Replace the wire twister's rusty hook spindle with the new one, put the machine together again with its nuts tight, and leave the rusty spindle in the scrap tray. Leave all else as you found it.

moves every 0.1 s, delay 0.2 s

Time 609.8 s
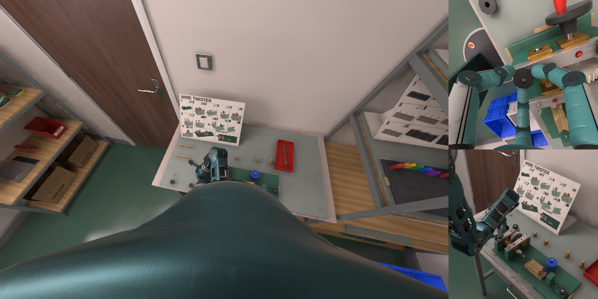C560 R477701320500600500588500547027t500478652i519511653m481511652e500648263

R501500500500533500500t500521488i472484481m526485483
R501499500500540500500t500522488i472484481m526485482
R501499499500542500500t500524487i470483479m529483480
R501499499500543500500t500527484i467481474m533481475
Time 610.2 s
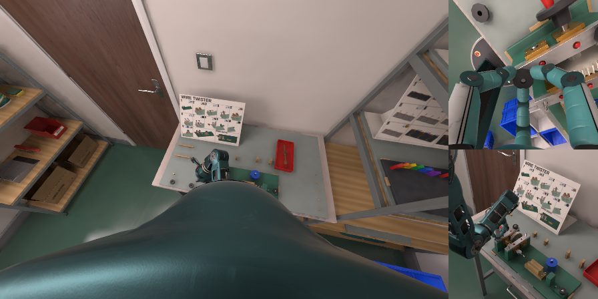C560 R477701320500600500597500524022t500481652i517510652m483510651e501649258

R501499499500543500500
R501499499501542500500t500526484i468481475
R501499498501542500500m532481475
R501499498501543500500
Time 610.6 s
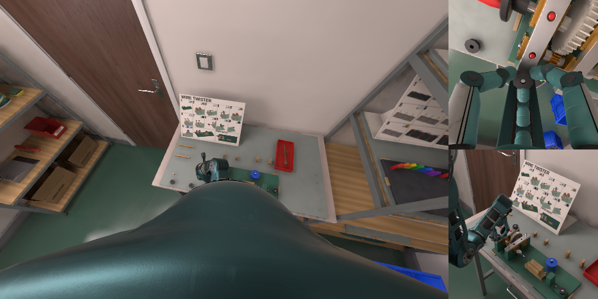C560 R477702320500600499593500462021t500481651i516509651m483510651e502649248

R500499499500540500500t500520489i474485483m526485483
R500498499501525500500t500507497i491495496m510494496
R500498499501509500500t500499500i501500500m500500501
Rt500499500m499501500
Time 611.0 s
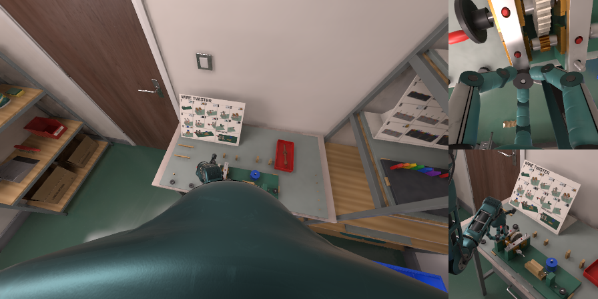C560 R477702320500600499554500416021t500481651i516509651m483510651e504649242

Rt500499499i501501499m499501499
Rt500499499i501501499m499501499
Rt500497499i502501499m498501499
Rt500497500i502501500m498501500
R500500500500497500500i502501500
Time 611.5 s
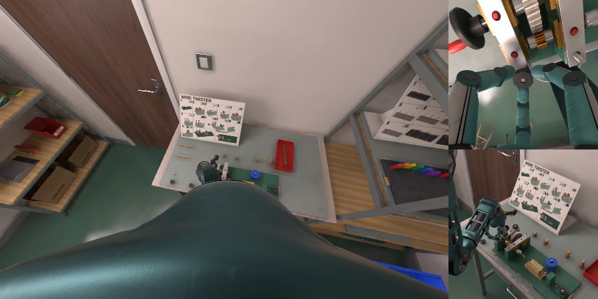C560 R477701320500600500547500412028t500478651i519511651m480511652e504649241

R500501499500480500500t500498501i502501501m498501501
R500501500500461499500t500498501i502501501m498501501
R500500501500452500500t500498501i502501501
R500500501500450500500
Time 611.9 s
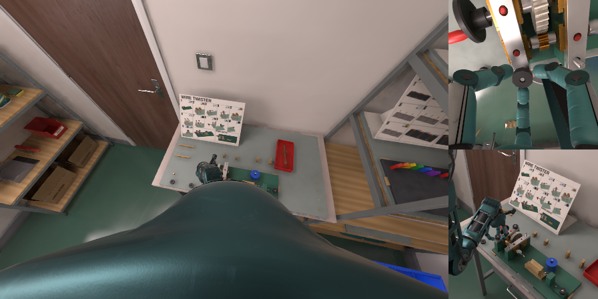C560 R477701320500600500564500423033t500475651i521512652m478513652e504649242

R500499501500450500500
R500499501499450500500
R501500501499451500500
R501500501499454500500
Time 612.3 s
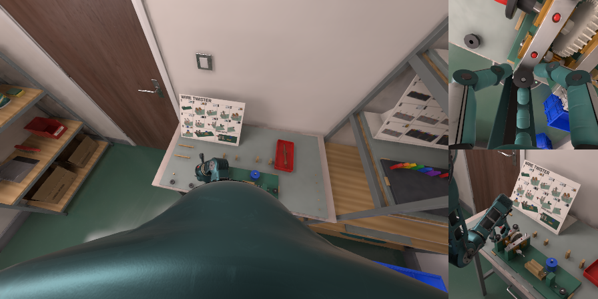C560 R477701320500600501599500487036t500473652i523513652m477513652e501649250

R500500500499466500500
R500500500499481500500
R500500500500492500500
hold
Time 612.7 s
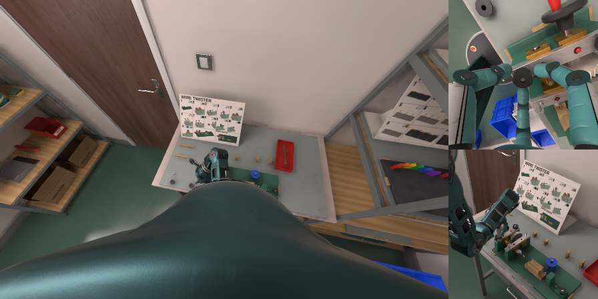C560 R477701320500600500590500544036t500473652i523513652m477513652e500649261

hold
Rt500502500i498499500m502499500
Rt500504500i496498500m504498500
hold
Rt500504500i496498500m504498500
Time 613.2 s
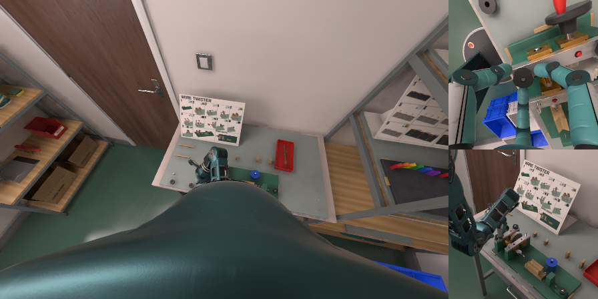C560 R477701320500600500588500548035t500474652i522513652m478513652e500648263

Rt500504500i496498500m504498500
Rt500505498i492496497m508496497
Rt500517491i478487486m522487486
Rt500526484i467481474m533481474
R500500500500503500500t500525485i469482476m532482476
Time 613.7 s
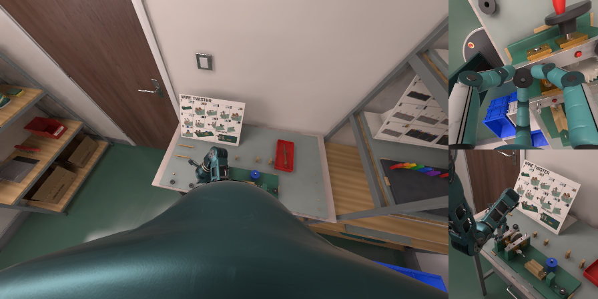C560 R477701320500600500588500547025t500479652i518511653m482510653e500648263

R501499499500518500500i469482476m532481475
R501499499500533500500t500523487i470483478m531482476
R501499499500540500500
R501499499500542500500t500527484i466481473m535480471
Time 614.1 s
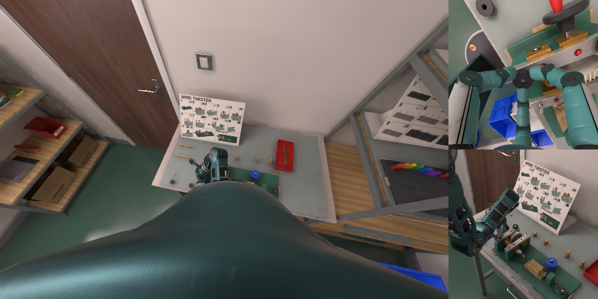C560 R477701320500600500593500537022t500481651i516509651m483510651e500649261

R500499499500543500500t500530481i463479469m538478467
R500499499501543500500t500531479i462478466m539477464
R500499498501543500500t500531480i462478467
R500499498501542500500m539477465
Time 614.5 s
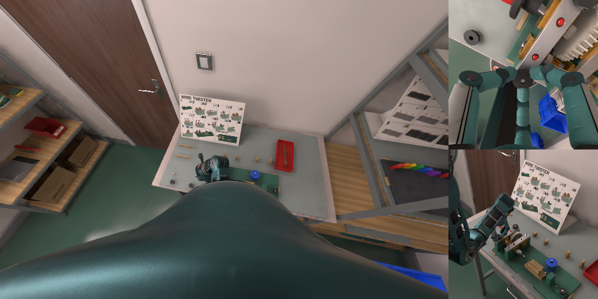C560 R477702320500600499597499478021t500481651i516509651m483510651e501649251

R500499498501542500500m540477464
R500498498501539500500
R499498499501525500500
hold
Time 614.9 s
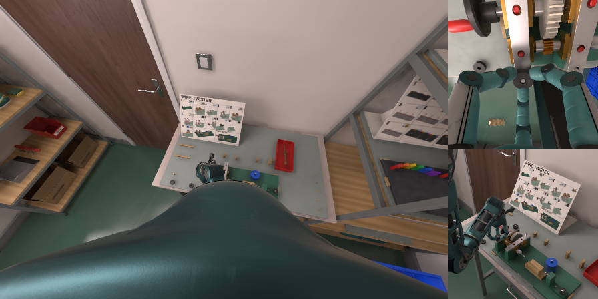C560 R477702320500600500565499424021t500481650i516509651m483510651e503649242

hold
hold
Rt500516492i478488487m523487486
Rt500499500i499500500m501500500
